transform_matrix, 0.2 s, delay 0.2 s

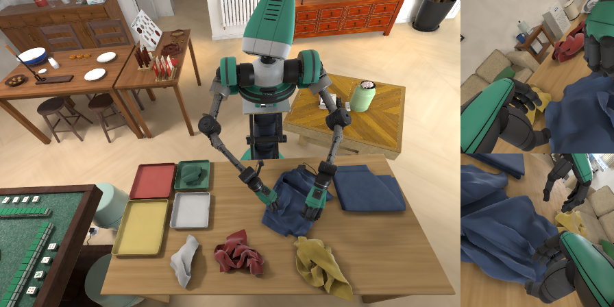R 600 -34 80, 0 0 -100, 50 87 0, 34, tips 15 22 124, 21 71 126, 4 71 126, -13 72 121, -27 74 109. L 670 129 114, 18 -10 -98, -86 47 -21, 40, tips 15 -19 124, 21 -74 125, 4 -74 126, -12 -75 122, -28 -77 109. Base. Camera 1084 -124 1108, -61 -8 -79, -1 100 -9
right matrix: -0.866 0.499 -0.003 0.600 0.499 0.866 0.000 -0.034 0.003 -0.002 -1.000 0.080; gripper: 0.034; thumb: 0.015 0.022 0.124; index: 0.021 0.071 0.126; middle: 0.004 0.071 0.126; ring: -0.013 0.072 0.121; little: -0.027 0.074 0.109
left matrix: -0.477 -0.859 0.184 0.670 -0.879 0.466 -0.102 0.129 0.002 -0.210 -0.978 0.114; gripper: 0.040; thumb: 0.015 -0.019 0.124; index: 0.021 -0.074 0.125; middle: 0.004 -0.074 0.126; ring: -0.012 -0.075 0.122; little: -0.028 -0.077 0.109
base: 0.000 0.000 0.000

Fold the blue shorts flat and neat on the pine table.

right matrix: -0.866 0.500 -0.002 0.601 0.500 0.866 0.000 -0.033 0.002 -0.001 -1.000 0.065; index: 0.021 0.071 0.125
left matrix: -0.477 -0.859 0.184 0.670 -0.879 0.467 -0.102 0.129 0.002 -0.210 -0.978 0.114; gripper: 0.041; little: -0.027 -0.076 0.109
